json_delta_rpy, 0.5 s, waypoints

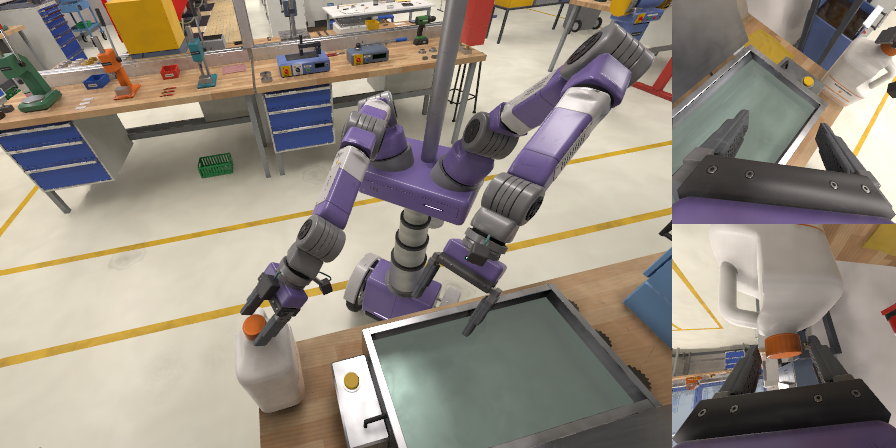R 760 -74 271, 66 -33 -67, 45 89 0, 66. L 575 232 321, 60 -16 -78, -26 -97 0, 94. Camera 903 242 826, -58 -41 -70, -53 85 -6

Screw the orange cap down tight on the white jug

{"right": {"position": {"x": 0.5, "y": -1.4, "z": -1.3}, "rotation": {"roll": 0.3, "pitch": 0.3, "yaw": 28.4}}}
